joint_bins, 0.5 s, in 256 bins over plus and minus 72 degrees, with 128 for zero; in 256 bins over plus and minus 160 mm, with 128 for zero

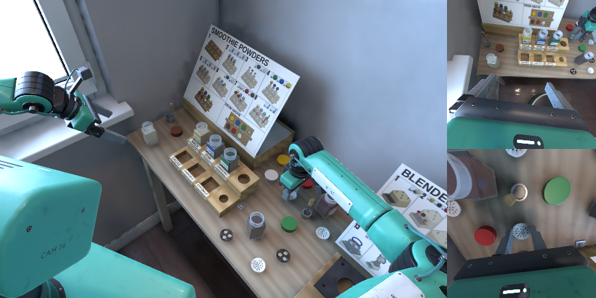R joints 75 44 -86 92 -101 83 -13, 625 -256 832, 0 0 -100, -87 49 0, 39. L joints 132 76 -123 135 -93 53 -155, 491 261 1066, 50 -37 -79, -60 -80 0, 110. Torso joints 607. Base. Camera 64 -219 1624, 62 22 -75, 36 -93 2

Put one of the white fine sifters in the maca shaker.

139 128 134 132 137 142 130 84 128 128 128 128 128 128 128 255 128 128 128 128
